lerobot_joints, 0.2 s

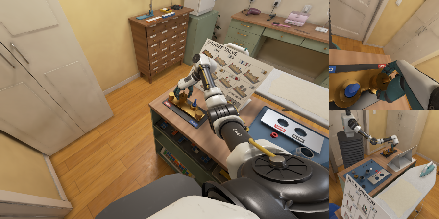R joints 44 30 59 59 -99 -77, 539 -383 65, 0 1 -100, 35 94 1, 46, tips 15 16 125, 24 78 126, 6 76 126, -10 40 66, -21 39 60. Torso joints 405. Base. Head -25 50. Camera 68 -38 642, 57 -27 -77, -42 -91 0
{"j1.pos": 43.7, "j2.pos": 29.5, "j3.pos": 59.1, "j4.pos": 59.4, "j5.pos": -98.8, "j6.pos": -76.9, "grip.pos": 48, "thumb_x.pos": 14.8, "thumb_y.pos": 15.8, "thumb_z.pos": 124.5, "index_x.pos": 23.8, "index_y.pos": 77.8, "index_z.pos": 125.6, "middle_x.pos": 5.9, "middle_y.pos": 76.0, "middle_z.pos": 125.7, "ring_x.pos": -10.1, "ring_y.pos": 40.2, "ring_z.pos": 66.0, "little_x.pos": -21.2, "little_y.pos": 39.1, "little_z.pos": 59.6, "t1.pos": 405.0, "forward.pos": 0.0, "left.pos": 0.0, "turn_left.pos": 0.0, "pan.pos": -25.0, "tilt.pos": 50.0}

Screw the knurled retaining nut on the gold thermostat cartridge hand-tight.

{"j1.pos": 43.9, "j2.pos": 29.5, "j3.pos": 58.8, "j4.pos": 59.2, "j5.pos": -99.4, "j6.pos": -77.8, "grip.pos": 32, "thumb_x.pos": 14.9, "thumb_y.pos": 22.7, "thumb_z.pos": 124.4, "index_x.pos": 23.8, "index_y.pos": 77.7, "index_z.pos": 125.1, "middle_x.pos": 6.4, "middle_y.pos": 72.9, "middle_z.pos": 124.7, "ring_x.pos": -10.2, "ring_y.pos": 40.3, "ring_z.pos": 65.2, "little_x.pos": -20.9, "little_y.pos": 39.0, "little_z.pos": 59.6, "t1.pos": 405.0, "forward.pos": 0.0, "left.pos": 0.1, "turn_left.pos": 0.0, "pan.pos": -24.9, "tilt.pos": 50.0}
